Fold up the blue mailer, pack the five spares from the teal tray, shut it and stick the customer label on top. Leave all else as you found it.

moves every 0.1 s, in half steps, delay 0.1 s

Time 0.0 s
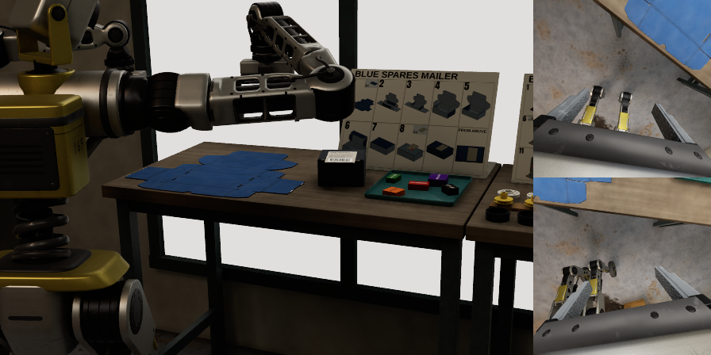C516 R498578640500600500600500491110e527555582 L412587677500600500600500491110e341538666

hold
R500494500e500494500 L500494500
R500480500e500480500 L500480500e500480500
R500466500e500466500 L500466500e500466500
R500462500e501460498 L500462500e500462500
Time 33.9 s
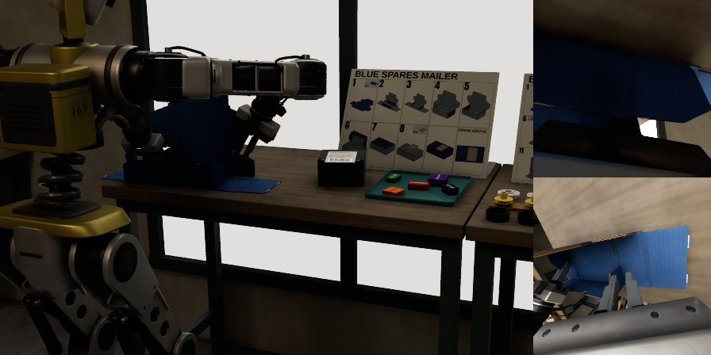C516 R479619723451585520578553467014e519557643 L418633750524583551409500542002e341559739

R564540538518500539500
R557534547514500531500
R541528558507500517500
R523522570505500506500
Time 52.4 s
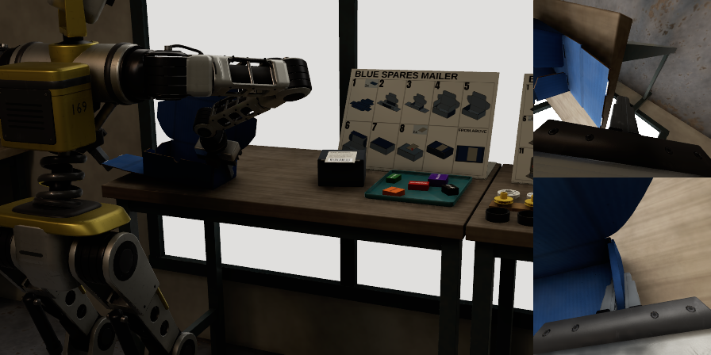C516 R468633732517578560591511460009e511559659 L383634762560580497425558533000e299561722

L533456487504498499500
R498502501497500495500 L536448486505496497500
R493502502497500491500e484492524 L545452482505496497500
R491502503495500490500 L548458481506496500500
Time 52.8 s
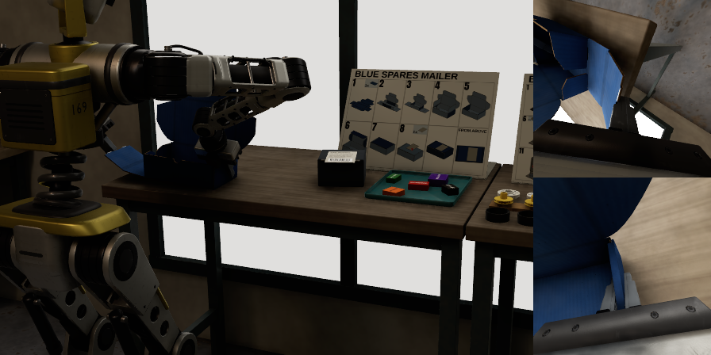C516 R469633732520579558591507459009e510559660 L390625760561580501425557533000e299558722

R491502502495500490500 L549460477508496502500
R491502502 L547466477511496512500
R493502502500500500500 L547470475517498520500
L552476474518498524500
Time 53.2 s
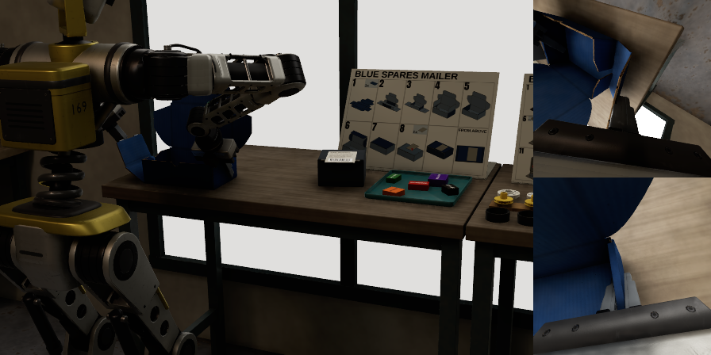C516 R468633732525579556591500459009e507557664 L399617756556583509420550534000e302555725

L553476478520496525500
Re497504503 L553480478521496527500e579476543
L555486477522496525500
R496502501 L556494479519498520500
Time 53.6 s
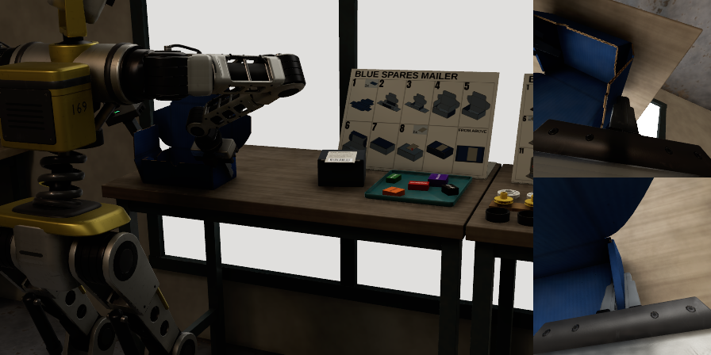C516 R468633732525579556591500459009e507557665 L410612751539589523412529538000e315551733

L552502480514498515500
L531504488510498507500
L509504497509498498500
hold
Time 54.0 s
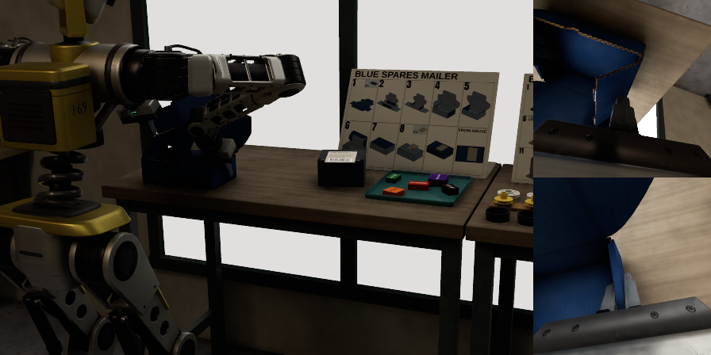C516 R468633732525579556591500459009e507557665 L418612748530589533409517539000e331549738

L500502500
L500502500500502500500
hold
L500502500500500500540
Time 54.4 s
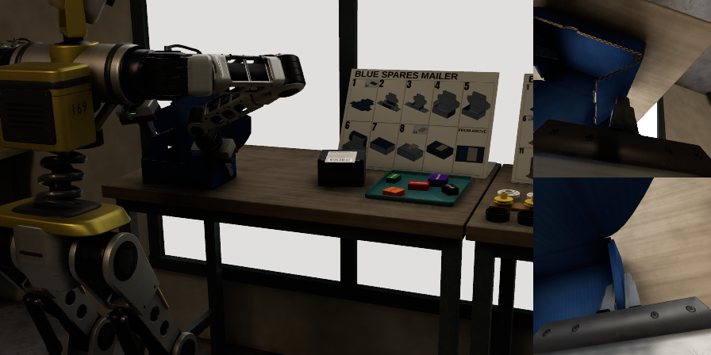C516 R468633732525579556591500459009e507557665 L418612748532588534410517539000e330550738

L500502500498500499540
L502500499498500499540
hold
L504502499502500499500
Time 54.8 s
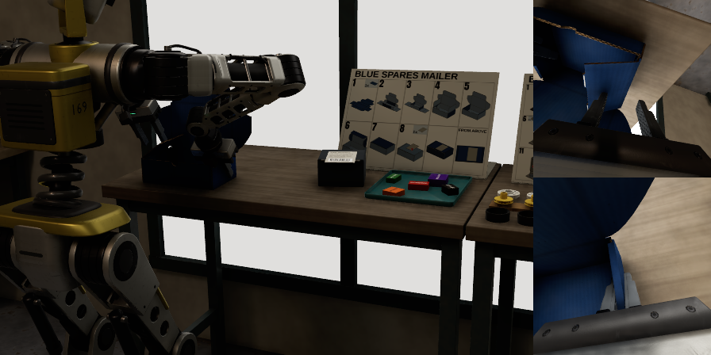C516 R468633732525579556591500459009e507557665 L418612748531589534409517539051e330550738

L505518504507500496500
L506534508512498495500
L505542510512498502500
L503544511509500511500
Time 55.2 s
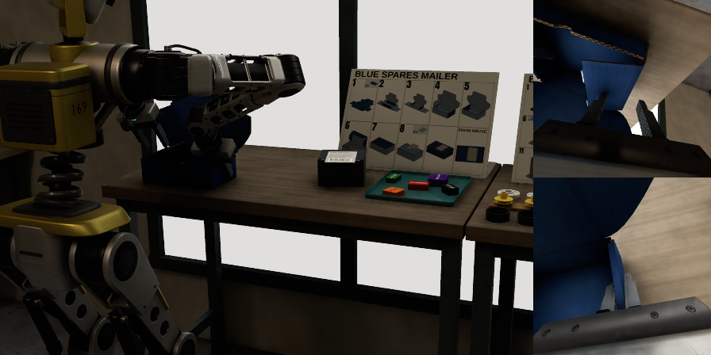C516 R468633732525579556591500459009e507557665 L419616749533586539410517539052e331552738

L504544516507500517500
L504546516509498519500
L505544518507498517500
L505542518505500512500
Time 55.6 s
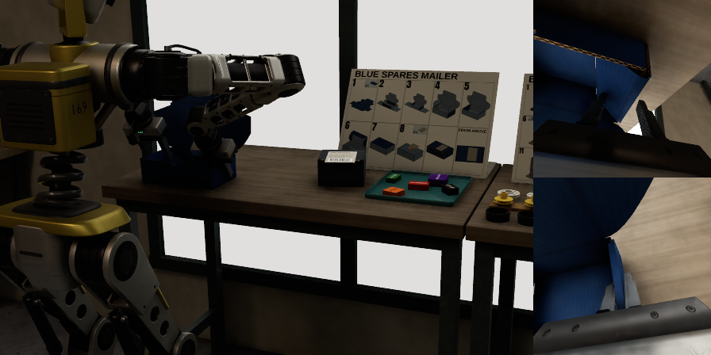C516 R468633732525579556591500459009e507558665 L420625751523586545408504540052e339556739

L501534517
L500526513
L498514508
L499506504
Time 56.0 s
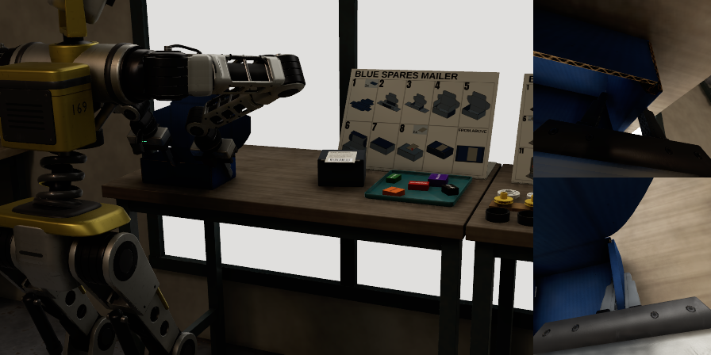C516 R468633732525579556591500459009e507558665 L421632754520587546408500540052e343559740

hold
hold
hold
L499502502500500500460
L498502501500500500460
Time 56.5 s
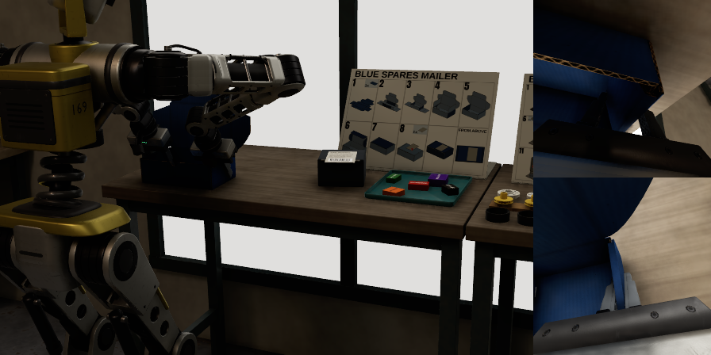C516 R467633732525579556591500459009e507558665 L420632754520587546408500540052e342559739

L498502501501500502460
L494504505501498502490
L498514501501498502490
L498526501501498502491
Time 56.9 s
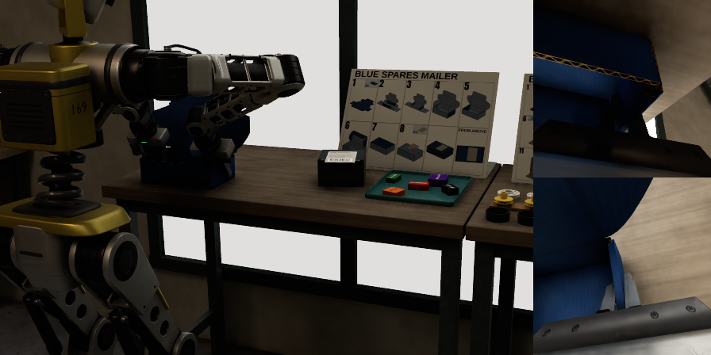C516 R467633732525579556591500459009e507558665 L420632754521587546408501540017e342559739

L498540501499500502492
L498548499499500504493e515516498
L499544498497500503488
L499540498
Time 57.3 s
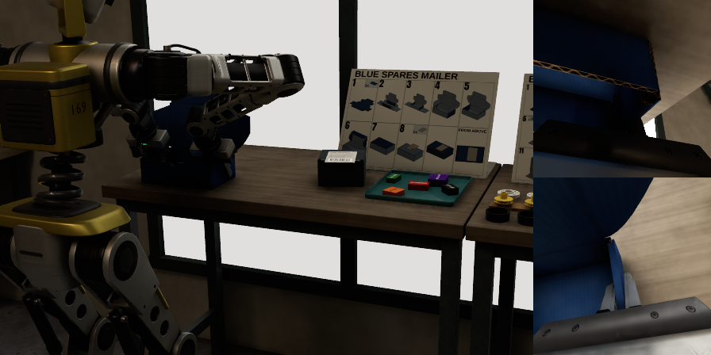C516 R467633732525579556591500459009e507558665 L420633755521586547408500540012e342560739

L498524499
L498506499
L500502500
hold
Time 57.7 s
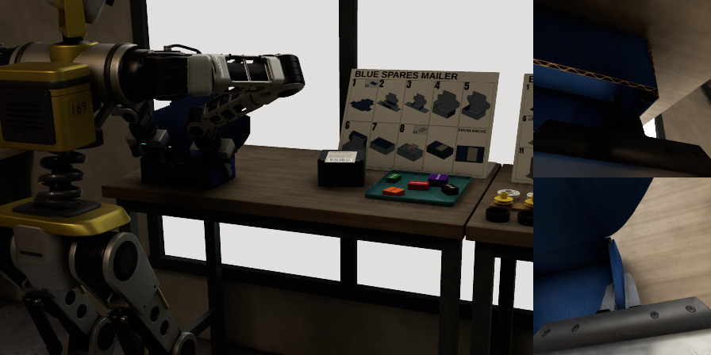C516 R467633732525579556591500459009e507558665 L420633755520587546408500540009e342559740

hold
R498494493 L498494491
R494486486 L494488484
R491478483 L491482481
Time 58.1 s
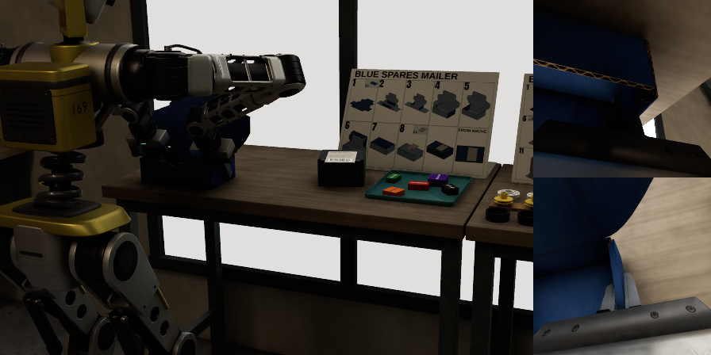C516 R467632731525579556591500459009e507557664 L420632754520587546408500540009e342559740

R489478482 L491484481
R493486489 L495490488
hold
hold
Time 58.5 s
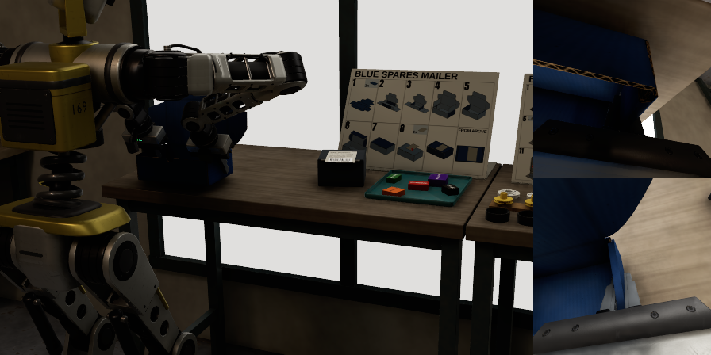C516 R466629728525579556591500459009e508556663 L418629750520587546408500540009e340557740

hold
B503500500
B511500500
B517500500
B515500500
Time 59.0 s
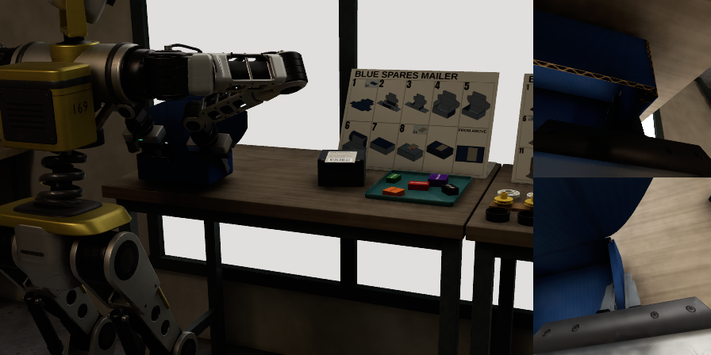C516 R466629729525579556591500459009e509556665 L419629752520586546408500540009e341557741

hold
hold
B500500500
B502500500
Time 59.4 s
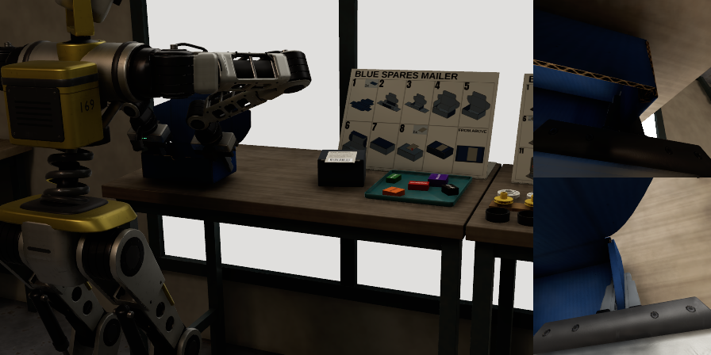C516 R468629733525579556591500459009e510556669 L420629756520587546408500540009e343557745

B504500500
B505500500
R498498499 B506500500
B506500500
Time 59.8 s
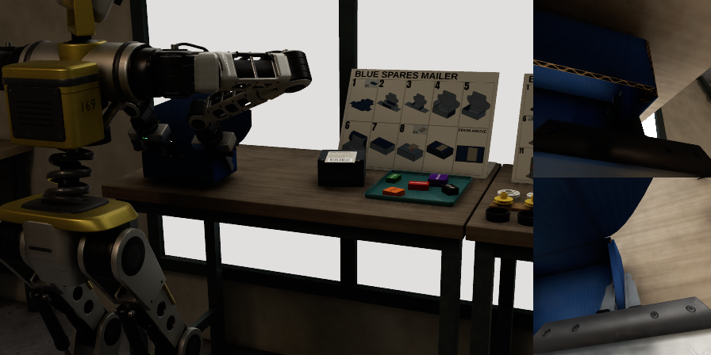C516 R468629734525579556591500459009e511556670 L421629757520587546408500540009e343557746

B507500500
B508500500
B509500500
B509500500
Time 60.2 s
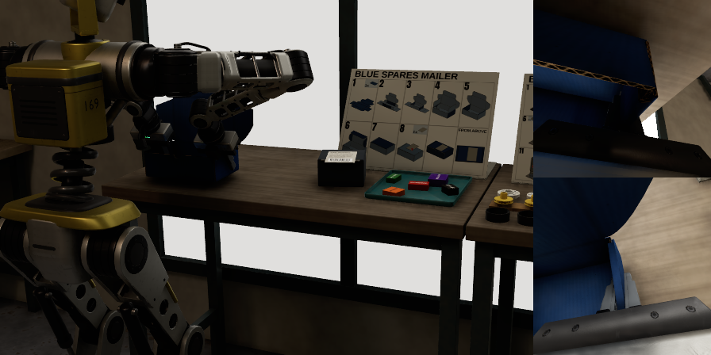C516 R470629737525579556591500459009e512556673 L422629760520587546409500540009e345557749

B509500500
B510500500
B510500500
B511500500
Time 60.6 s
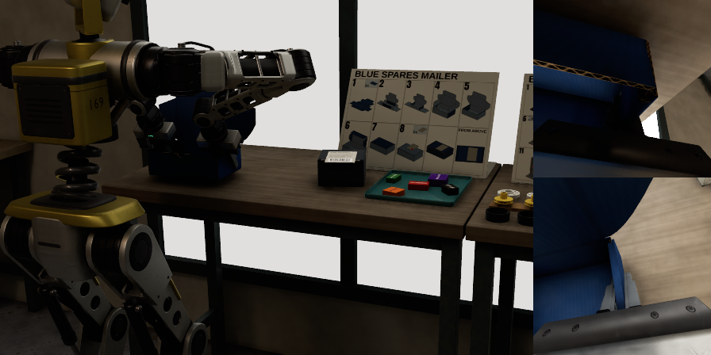C516 R471629741525579556591500459009e514556676 L424629763520587546409500540009e346557752

B511500500
B511500500
B511500500
B511500500
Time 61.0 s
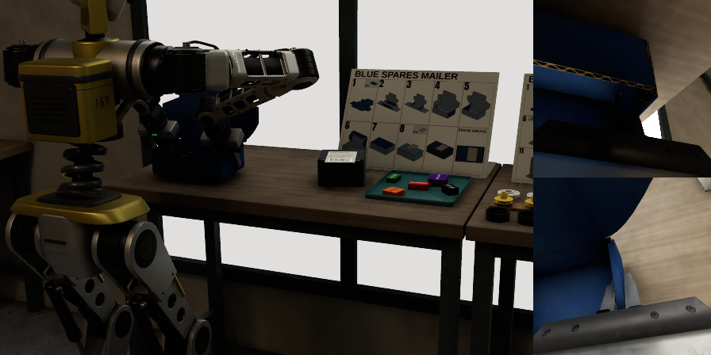C516 R473629745525579556591500459009e516556680 L426629767520587546409500540009e348557756

B511500500
B510500500
B510500500
B510500500
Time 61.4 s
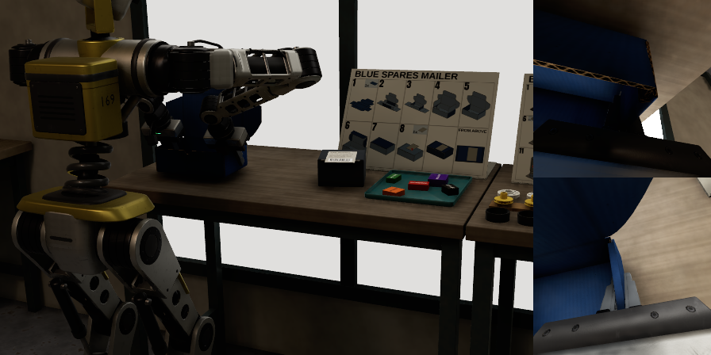C516 R475629749525579556591500459009e518556685 L428629772520587546409500540009e350557761

B510500500
B509500500
B508500500
B507500500
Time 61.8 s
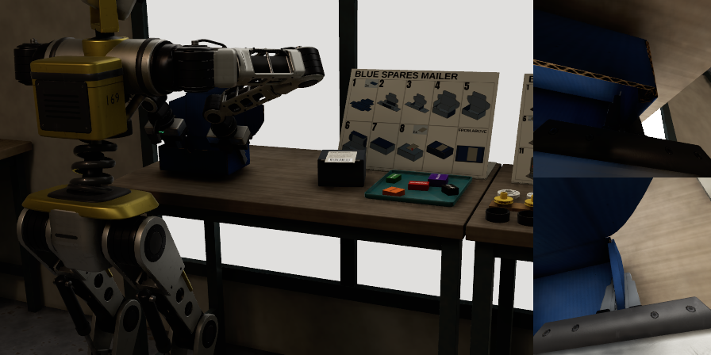C516 R477629753525579556591500459009e520556688 L430629775520587546409500540009e352557764

B507500500
B507500500
B506500500
B504500500
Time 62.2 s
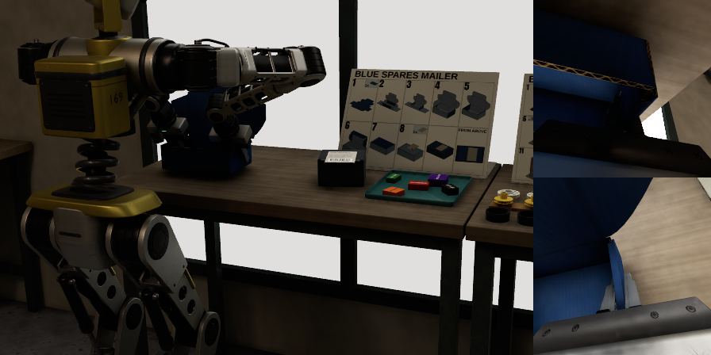C516 R478629756525579556591500459009e521556691 L431629778520587546409500540009e353557767

B503500500
B502500500
B502500500
hold
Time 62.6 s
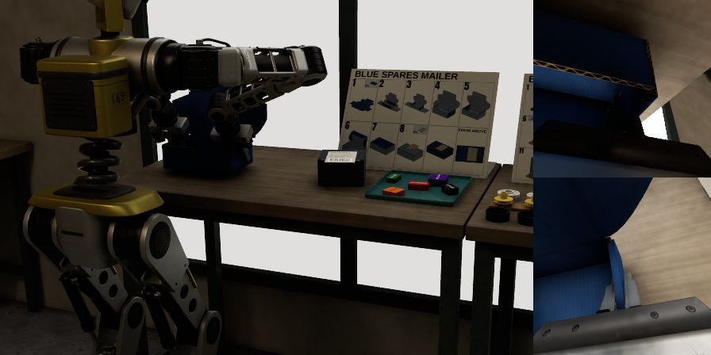C516 R479629757525579556591500459009e521556692 L431629779520587546409500540009e354557768

hold
hold
R500500500500500500500 L500500500500500500500
hold
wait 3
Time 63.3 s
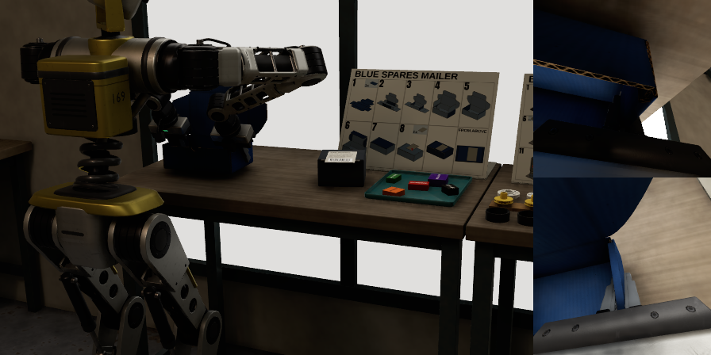C516 R479629757525579556591500459009e522556693 L431629780520587545409500540009e354557769

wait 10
R500508500 L500508500
R500516500 L500516500
R500518500 L501520498
R500516500 L501518498
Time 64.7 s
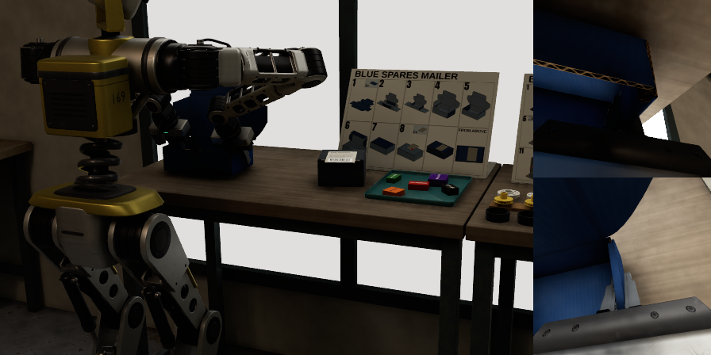C516 R479631757525579556591500459009e521557693 L432631780521587545409500540009e354558769

L499512498
hold
R500500500
hold
R500502500500500500537 L500504500500500500537
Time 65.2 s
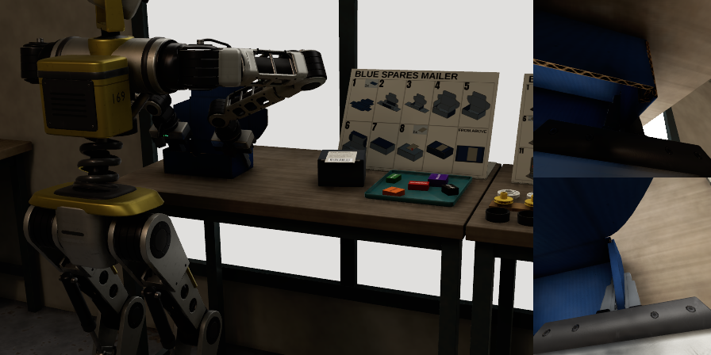C516 R479633757525579556591500459009e521558693 L432633780520587546409500540009e354559769

hold
R500502500 L500504500
hold
R499492498 L499498498
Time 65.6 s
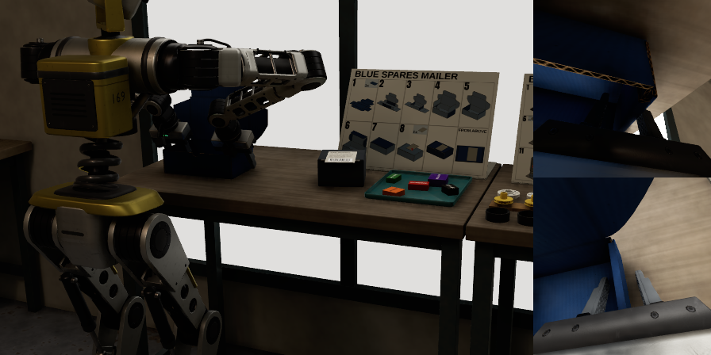C516 R479633757525579556591500459046e521558693 L432633780520587545409501540046e354559769

R494454486 L495464490
R494412473e515446486 L489424482
R499396462498502499500 L487402479500498500500
R516406461496502501500 L489406482494492498500
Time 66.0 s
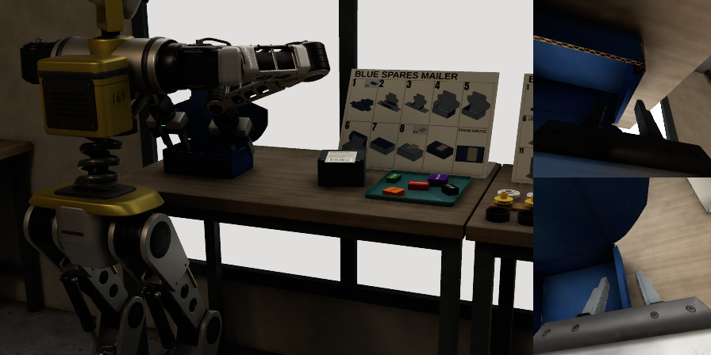C516 R478620753525579556591500459046e523553691 L430622777521587545409501540046e352555769

R556440461491502503500 L485426495477478493500
R591470461488504507500 L481444509462464488500
R609484464487504509500e541480387 L480460519454454486500
R612484467487504509500 L483468520454452486500
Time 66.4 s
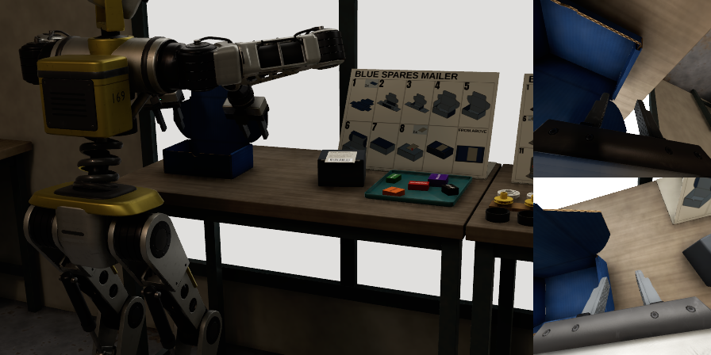C516 R491609745523584549590500457046e531544676 L426608777519593532403512521046e346548768

R612486467485504508500 L483470520454454486500
R614492468486504506500 L484468518454454486500
R614498468486504506500 L484468518454454486500
R613504465486504506500e502502440 L486468519454454486500e478500496
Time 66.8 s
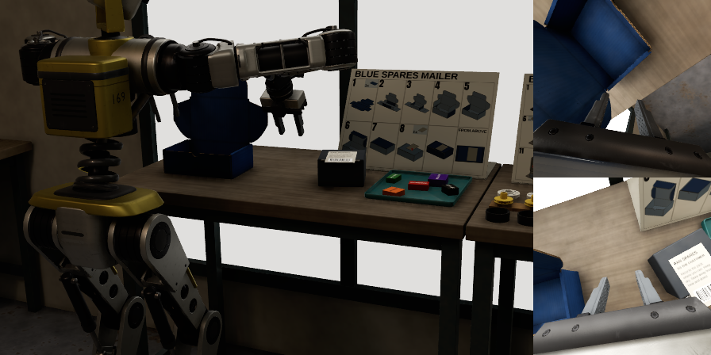C516 R516607738520589540589501455046e536543654 L423601781522597506405523480046e340548767

R611506465486504506500 L486468519454454486500
R614506463486504506500 L487466521454454486500
R614504463485504508500 L493468523454454486500
R614502463485504508500 L499472523454454486500
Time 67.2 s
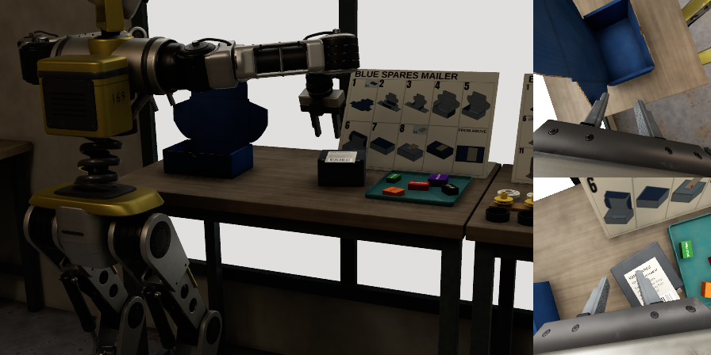C516 R540608730515594530588501452046e536544644 L420594785535592483420519442046e336549765

R612502463486504506500 L511474526455454484500
R610506462486504506500 L526478533455454484500e517508507
R608514468488504505500 L547482539454456486500
R603530471488504505500e501500538 L560488543458458487500
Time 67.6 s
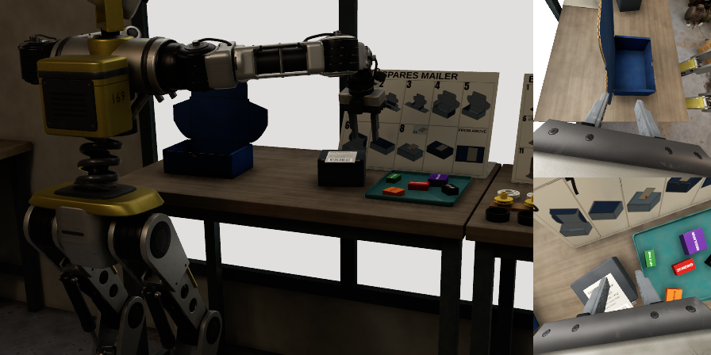C516 R563609723510597520586501449046e536545643 L424588791553579468447502415046e336551765

R578558478e502508540 L542496527473474492500
R550576486496502499500 L515498511
R524562489 L502498501501498498500
R511532493
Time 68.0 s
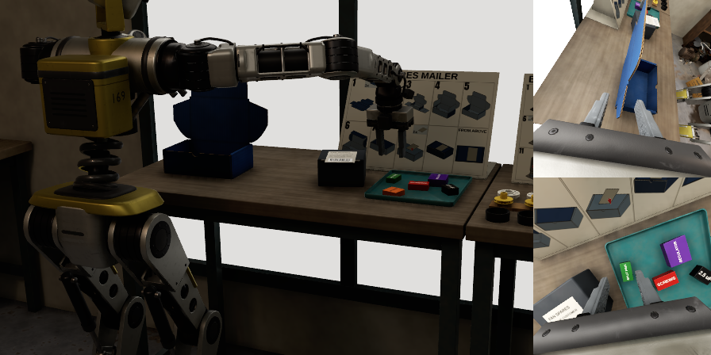C516 R578621718509599515585500448046e536547651 L431587796562570465460489409046e343553767

R502510499 L498502499
hold
hold
R500500500
hold
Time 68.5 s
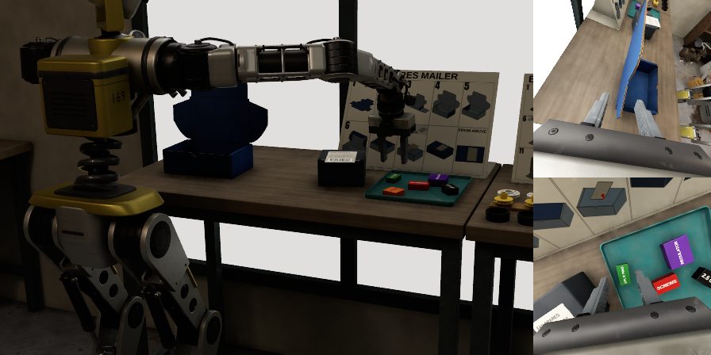C516 R579623718510598515585500448046e536549651 L431587796562570465460490409046e343553767

hold
L500498500
hold
hold
L501500498
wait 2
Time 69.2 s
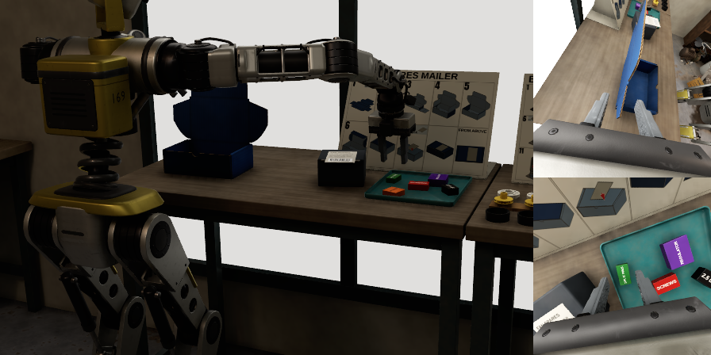C516 R579623718510598515585500448046e536549651 L431587796562570465460490409046e343553767

R508526494
R516550488499502502500
R514552490
R507534496
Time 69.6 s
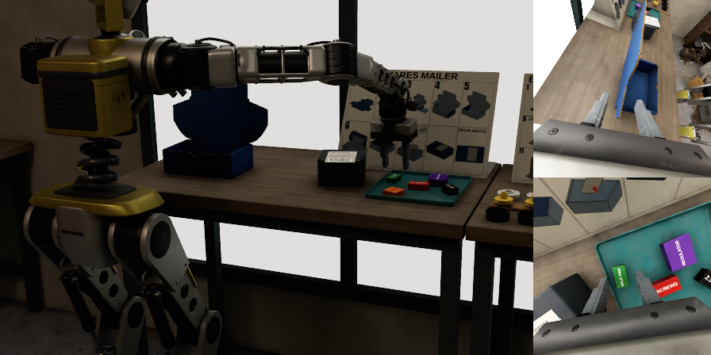C516 R580629717509599514585500447046e536551653 L431587796562570465460490409046e343553767

R510516495
R516508488
R516510488
R507512492
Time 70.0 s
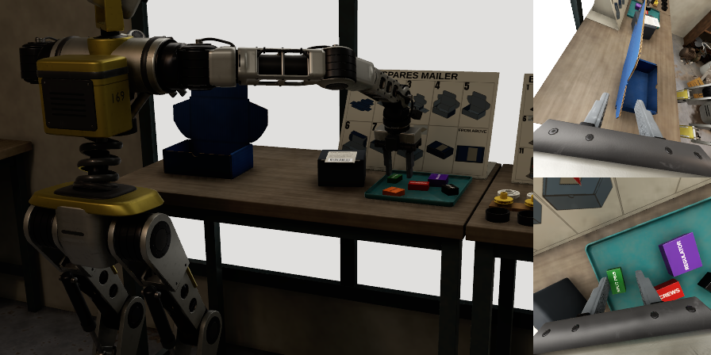C516 R582632716508598515585501447047e536553654 L431587796562570465460490409046e343553767

R502518494499500498500
R502522494
R502524494
hold
